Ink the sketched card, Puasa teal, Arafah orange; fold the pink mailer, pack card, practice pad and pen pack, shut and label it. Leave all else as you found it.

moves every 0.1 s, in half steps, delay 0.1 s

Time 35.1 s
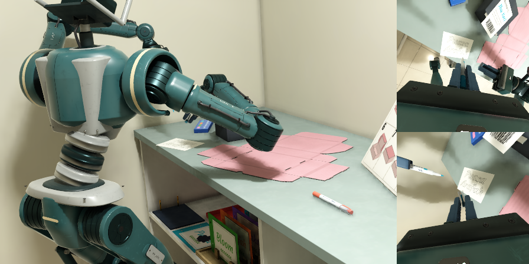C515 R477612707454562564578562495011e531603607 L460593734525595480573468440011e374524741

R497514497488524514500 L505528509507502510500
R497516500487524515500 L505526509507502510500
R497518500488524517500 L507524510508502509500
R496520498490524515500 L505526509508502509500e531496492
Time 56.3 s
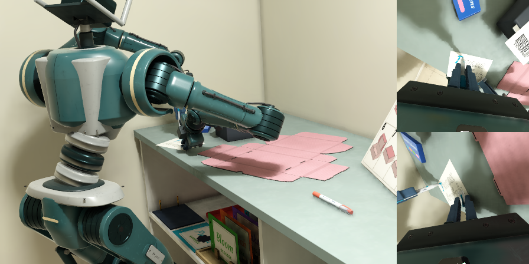C515 R473636710472567569526574438011e534597613 L469619741500600500574500433011e400536740

L500504497
L499504496
L499504496
L497502497
hold
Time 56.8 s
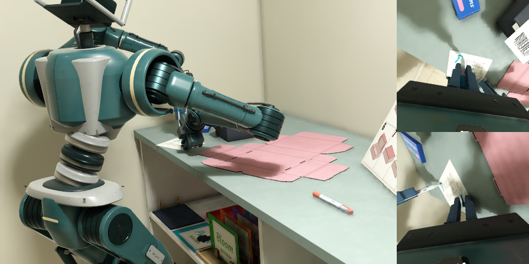C515 R473636710472567569526574438011e534597613 L469619740500600500574500432011e400535740

L499502499
L499502499
L497502497
hold
hold
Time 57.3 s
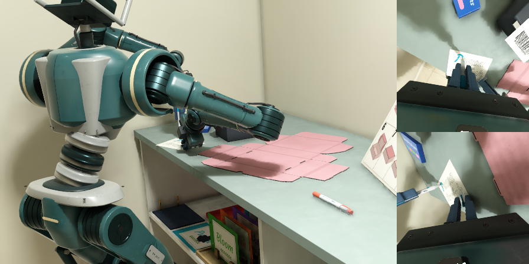C515 R473636710472567569526574438011e534597613 L469619739500600499574499433011e399535740

hold
L499502501
L497502500
L496502498
L496502498
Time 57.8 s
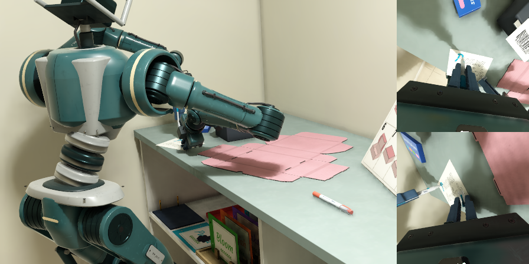C515 R473636710472567569526574438011e534597613 L468619739500600499574499433011e399535740

L497502500
L497502500
L496502501
L496502501
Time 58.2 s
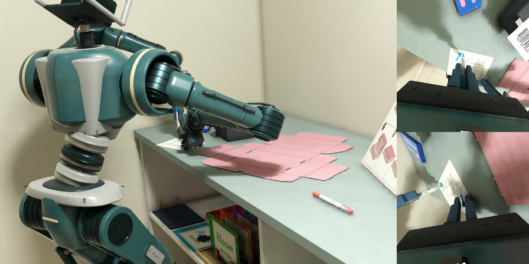C515 R473636710472567569526574438011e534597613 L467619739500600499574499433011e398535740

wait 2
L499502501
L497502500
L496502501
hold
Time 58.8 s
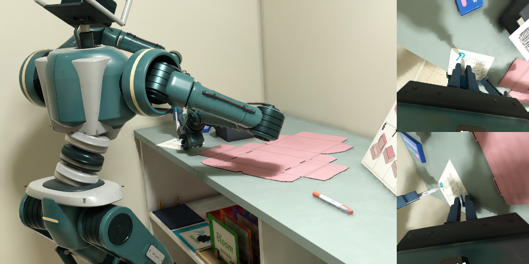C515 R473636710472567569526574438011e534597613 L467619739500600499574499433011e398535741

L496502501
hold
L497502503
L497502503
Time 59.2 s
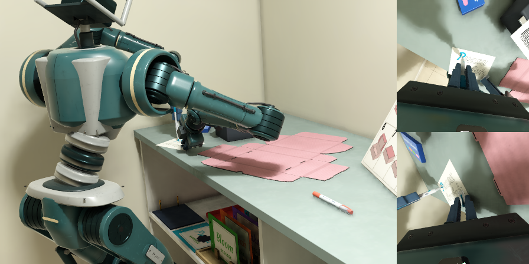C515 R473636710472567569526574438011e534597613 L466619739500600499574499433011e397535741

hold
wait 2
L499502501
L497502503
hold
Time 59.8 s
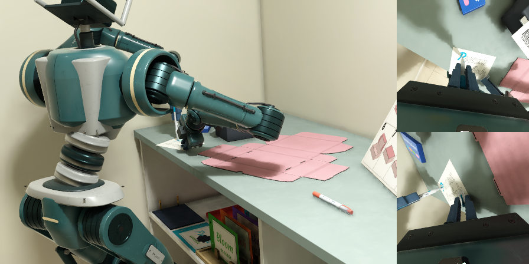C515 R473636710472567569526574438011e534597613 L466619739500600499574499433011e396535741

L497504503
L497502503
L496502504
L497502506
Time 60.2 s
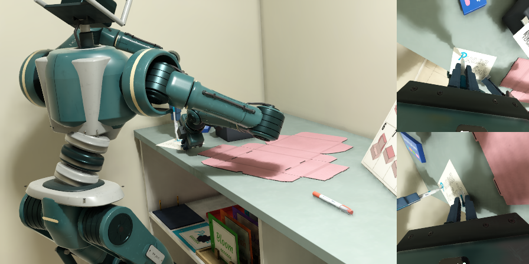C515 R473636710472567569526574438011e534597613 L465619740500600499574499433011e396535741

L497502506
L498502504
hold
hold
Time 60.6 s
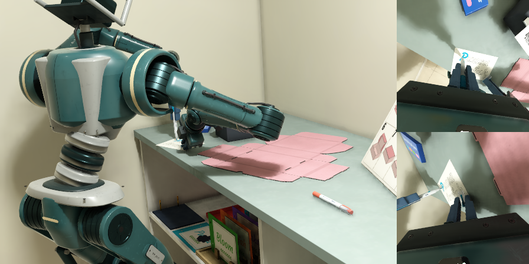C515 R473636710472567569526574438011e534597613 L464619741500600499574499433011e395535741

L499502501
L497502500
L497502500
L497502500
L496502498
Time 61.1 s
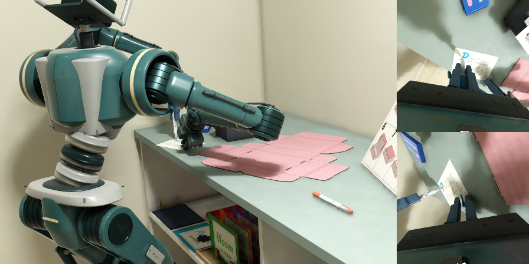C515 R473636710472567569526574438011e534597613 L464619741500600499574499433011e395535741

hold
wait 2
L500498500
L501496499
L504494499
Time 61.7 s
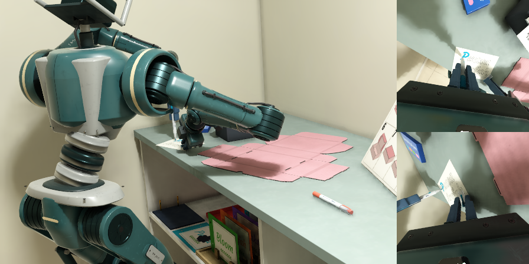C515 R473636710472567569526574438011e534597613 L463619740500600499574500433011e395534741

L507494499
L513496496
L517500492
L520502492
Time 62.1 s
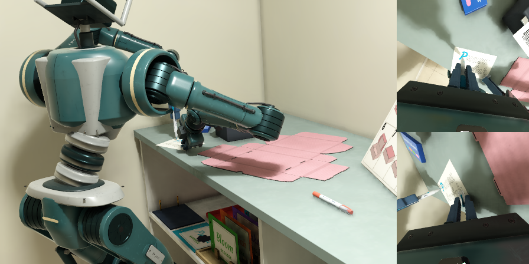C515 R473636710472567569526574438011e534597613 L465618739500600499574500433011e397535741

L519500493e517498492
L514500495e513496493
L510500496
L504504499
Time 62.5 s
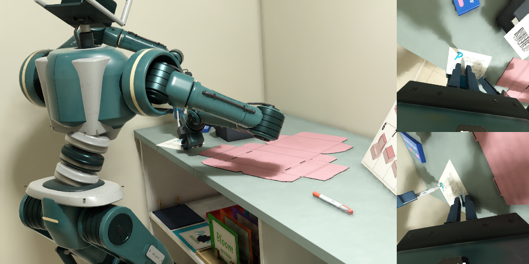C515 R473636710472567569526574438011e534597613 L469618738500600499574500433011e400534739

L500506500
hold
hold
hold
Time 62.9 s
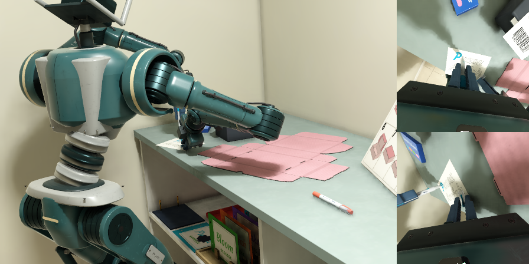C515 R473636710472567569526574438011e534597613 L469619738500600499574499433011e400535740

L501502501
hold
L501502501
L500502500
hold
L501502499
L501502499
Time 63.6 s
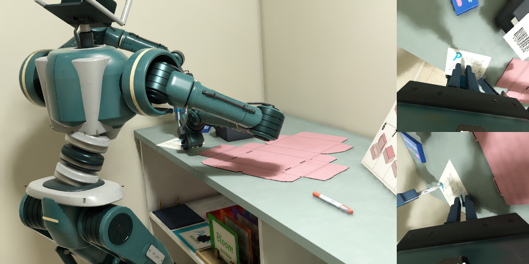C515 R473636710472567569526574438011e534597613 L469619738500600499574500433011e400535740

hold
L500500497
L499502496
L499502499
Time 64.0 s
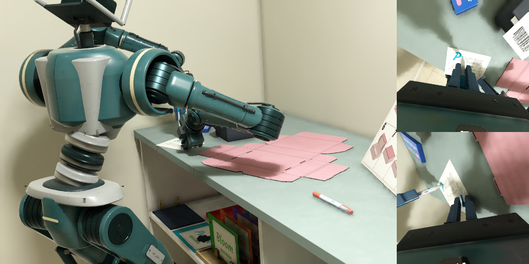C515 R473636710472567569526574438011e534597613 L469619737500600499574500433011e400535739

L496502501
L496502501
L497502500
L497502500
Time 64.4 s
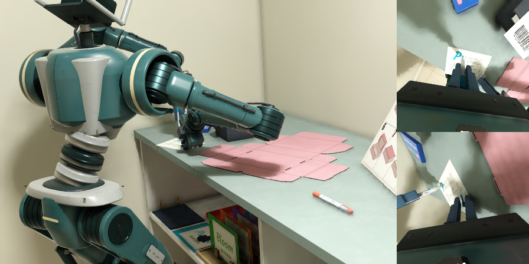C515 R473636710472567569526574438011e534597613 L469619737500600499574499433011e400535740

L496502498
L496502498
hold
L497502500
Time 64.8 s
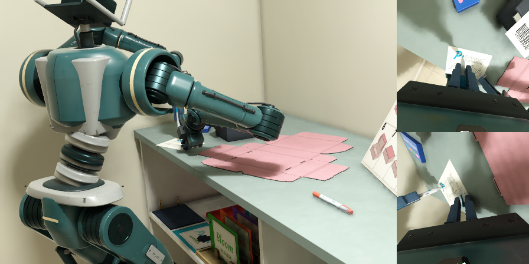C515 R473636710472567569526574438011e534597613 L468619737500600499574499433011e399535740

L496502498
L496502498
L496502498
L496502498
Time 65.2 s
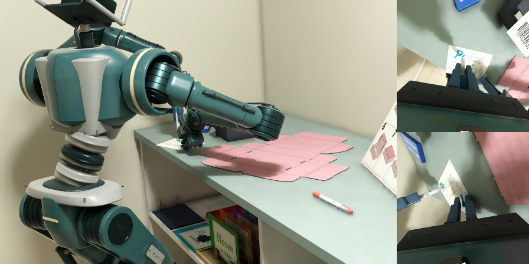C515 R473636710472567569526574438011e534597613 L467619736500600499574499433011e398534740

L496502498
hold
L497502500
L496502498
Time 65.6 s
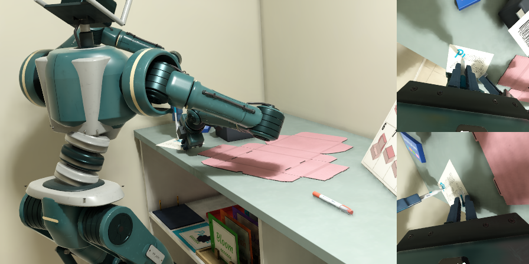C515 R473636710472567569526574438011e534597613 L466619736500600499574499433011e398534740

L497504497
L499504496
L500504494
L502504496
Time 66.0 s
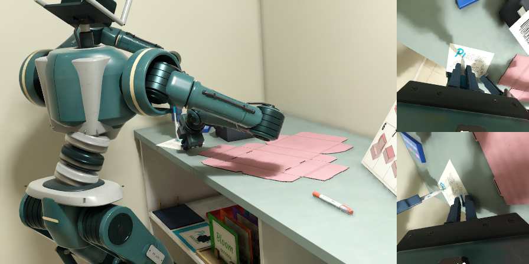C515 R473636710472567569526574438011e534597613 L466619735500600500574500433011e398534740

L504504496
L506504497
L506504497
L507504499
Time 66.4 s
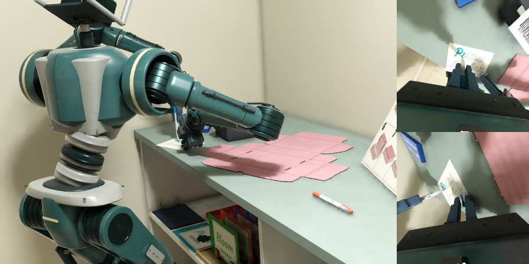C515 R473636710472567569526574438011e534597613 L467619735499600500574500433011e399534740

hold
L507504502
L508502500
hold
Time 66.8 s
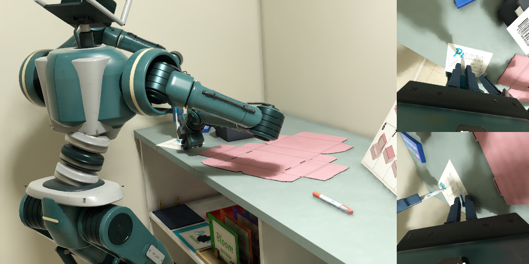C515 R473636710472567569526574438011e534597613 L468619735499600499574500433011e399534740

L506502500
L506502500
L506502500
L506502500
